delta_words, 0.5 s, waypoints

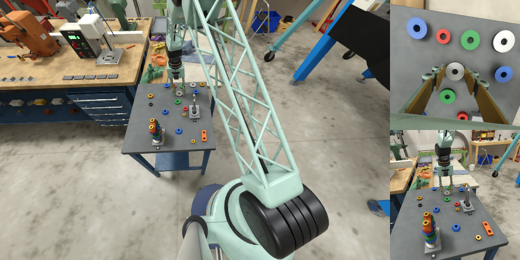R -132 765 825, 0 100 0, 100 0 5, 57. Camera 793, 0 86 51, 100 0 0

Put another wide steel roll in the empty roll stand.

R right 63 up 146 near 85 tipaway 0 close 9
